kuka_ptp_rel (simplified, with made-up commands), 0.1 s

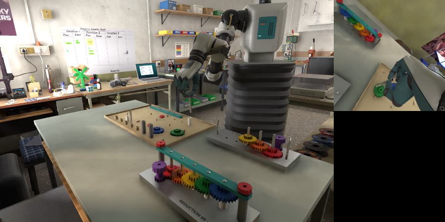R joints 26 16 96 -6 -92 33, 531 -385 982, -1 0 -100, 78 -62 0, 0, tips 17 35 106, 19 53 107, 7 45 65, -10 42 58, -22 41 53. Torso joints 405. Base. Camera 1265 -348 1160, -94 -16 -30, -15 99 -3

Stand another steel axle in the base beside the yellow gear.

PTP_REL {A1 0.63, A2 -2.31, A3 -0.41, A4 -1.62, A5 0.14, A6 -1.37}
GRIP(0.4)
